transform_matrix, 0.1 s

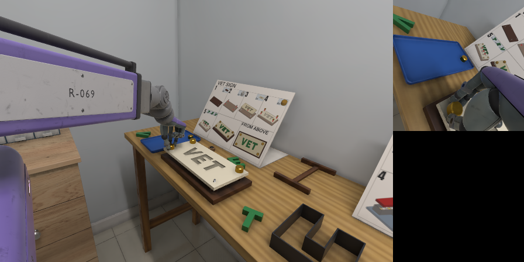R 550 374 66, -1 0 -100, 88 47 0, 17, tips 13 30 122, 24 60 122, 6 64 123, -8 29 69, -16 29 59. Base. Camera 186 -230 391, 59 73 -36, 78 -62 2
matrix: -0.474 0.880 -0.007 0.550 0.880 0.474 0.005 0.374 0.008 -0.004 -1.000 0.066; gripper: 0.017; thumb: 0.013 0.030 0.122; index: 0.024 0.060 0.122; middle: 0.006 0.064 0.123; ring: -0.008 0.029 0.069; little: -0.016 0.029 0.059
base: 0.000 0.000 0.000

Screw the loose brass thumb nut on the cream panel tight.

matrix: -0.025 1.000 -0.006 0.550 1.000 0.025 0.001 0.373 0.001 -0.006 -1.000 0.066; gripper: 0.002; thumb: 0.016 0.042 0.118; index: 0.023 0.056 0.121; middle: 0.006 0.058 0.121; ring: -0.008 0.028 0.066; little: -0.016 0.030 0.059
